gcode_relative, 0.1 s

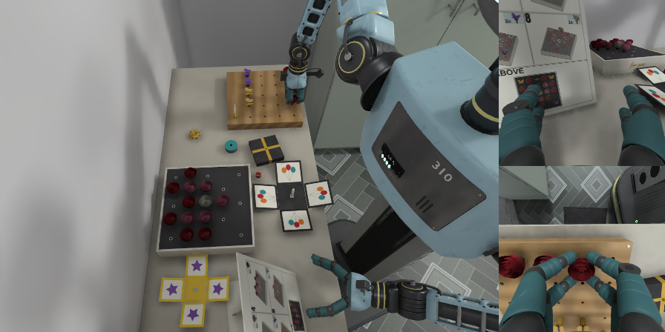R 35 -535 824, 0 0 -100, 34 94 0, 12, tips 19 -14 130, 19 14 130, -19 13 130, -19 -14 130. L 274 63 816, 80 -54 -26, -56 -83 0, 112, tips 19 66 131, 19 -66 131, -19 -66 131, -19 66 131. Base. Camera 483 142 1642, -20 -49 -85, -92 39 -1

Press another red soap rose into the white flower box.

T1 G91 G1 X0.7 Y0.4 Z11.3 A0.0 B0.0 C0.0 S0.0
